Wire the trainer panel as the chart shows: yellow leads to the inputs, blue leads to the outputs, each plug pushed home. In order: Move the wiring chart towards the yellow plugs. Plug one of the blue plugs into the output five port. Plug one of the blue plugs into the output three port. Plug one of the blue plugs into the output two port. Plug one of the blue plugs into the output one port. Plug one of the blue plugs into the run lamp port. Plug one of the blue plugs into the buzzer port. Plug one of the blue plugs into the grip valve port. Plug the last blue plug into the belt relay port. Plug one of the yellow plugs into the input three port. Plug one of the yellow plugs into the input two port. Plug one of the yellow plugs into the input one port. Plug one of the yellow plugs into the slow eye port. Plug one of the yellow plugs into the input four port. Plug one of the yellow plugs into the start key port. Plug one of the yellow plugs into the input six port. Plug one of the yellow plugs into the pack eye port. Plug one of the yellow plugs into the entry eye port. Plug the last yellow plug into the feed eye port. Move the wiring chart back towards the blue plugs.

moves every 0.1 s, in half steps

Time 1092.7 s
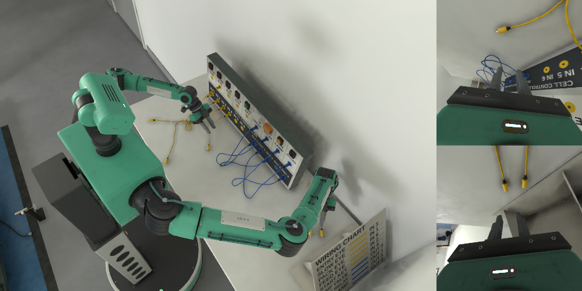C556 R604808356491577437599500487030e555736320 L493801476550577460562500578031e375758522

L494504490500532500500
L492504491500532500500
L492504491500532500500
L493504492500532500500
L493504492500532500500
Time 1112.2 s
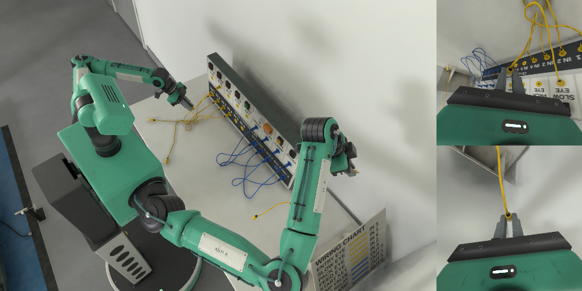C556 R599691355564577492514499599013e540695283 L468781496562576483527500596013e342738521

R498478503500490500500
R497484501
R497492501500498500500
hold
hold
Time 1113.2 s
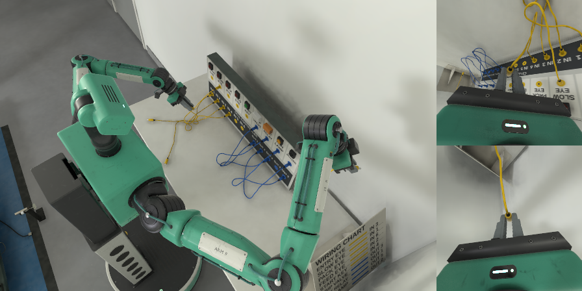C556 R599688356564577495509500600013e540695283 L468781495562576483527500596013e342738521

hold
hold
hold
hold
hold
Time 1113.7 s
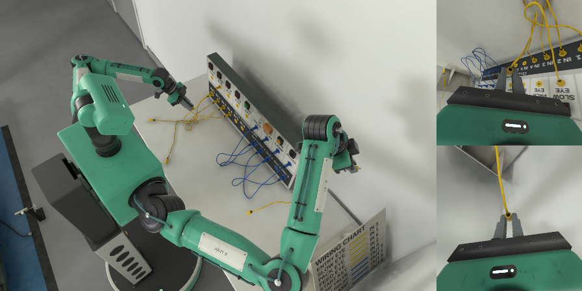C556 R599688356564577495509500600013e540695283 L468781496562576483527500596013e342738521

hold
hold
hold
hold
hold
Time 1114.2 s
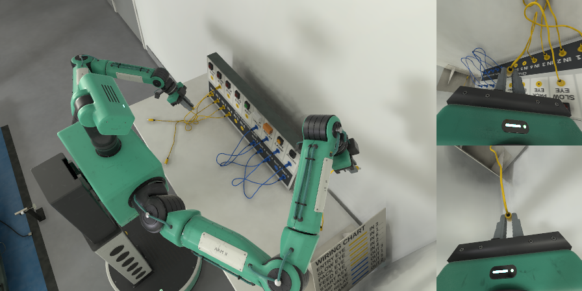C556 R599688356564577495509500600013e540695283 L468781496562576483527500596013e342738521

hold
hold
hold
hold
hold
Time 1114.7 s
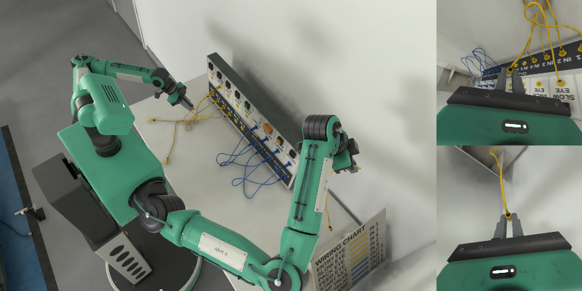C556 R599688356564577495509500600013e540695283 L468781496562576483527500596013e342738521

hold
hold
hold
hold
hold
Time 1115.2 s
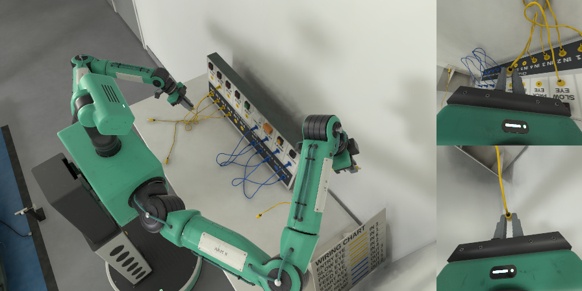C556 R599688356564577495509500600013e540695283 L468781496562576483527500596013e342738521

hold
hold
hold
hold
hold
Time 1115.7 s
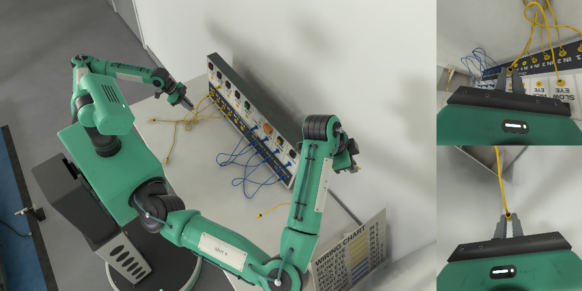C556 R599688356564577495509500600013e540695283 L468781496562576483527500596013e342738521

hold
hold
hold
hold
hold
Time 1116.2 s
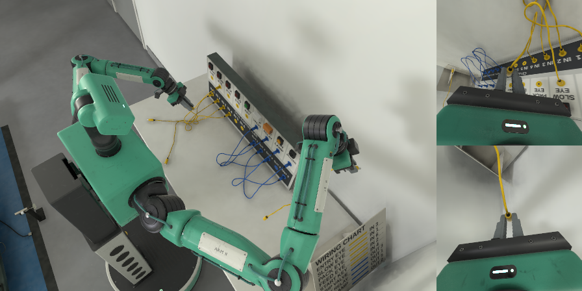C556 R599688356564577495509500600013e540695283 L468781496562576483527500596013e342738521

hold
hold
hold
hold
hold
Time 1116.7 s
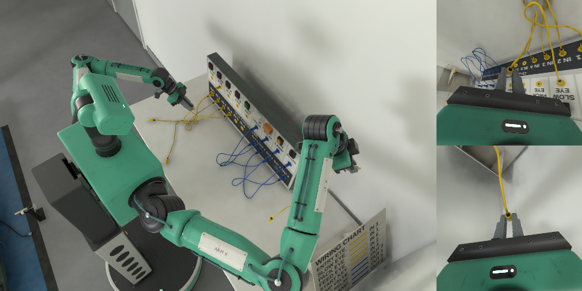C556 R599688356564577495509500600013e540695283 L468781496562576483527500596013e342738521

hold
hold
hold
hold
hold
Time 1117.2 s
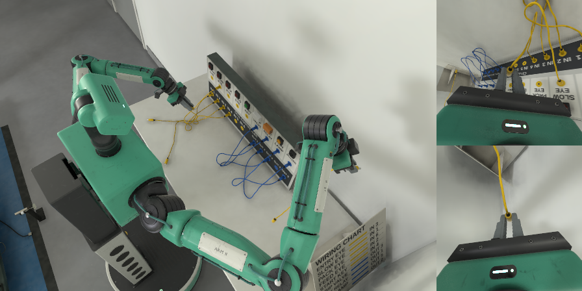C556 R599688356564577495509500600013e540695283 L468781496562576483527500596013e342738521

hold
hold
hold
hold
hold
